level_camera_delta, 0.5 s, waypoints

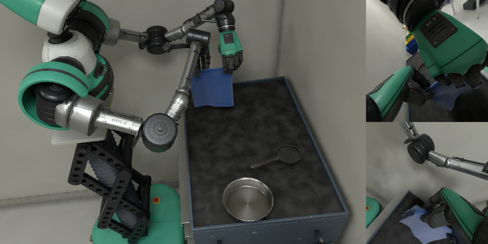R -38 691 989, 0 100 0, -8 0 100, 6, tips 14 32 125, 22 52 126, 4 52 126, -13 48 123, -28 49 109. L 73 693 986, -1 100 1, -8 -1 100, 5, tips 15 -34 125, 21 -54 126, 4 -54 126, -13 -47 122, -28 -49 109. Camera 889, -9 69 72, 99 13 0

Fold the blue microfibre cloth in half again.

R500500500500500500494t502520494i499491496m500494497r500498499l500500500 L501500500500500500495t501482494i499510497m500506498r500500500l500499500
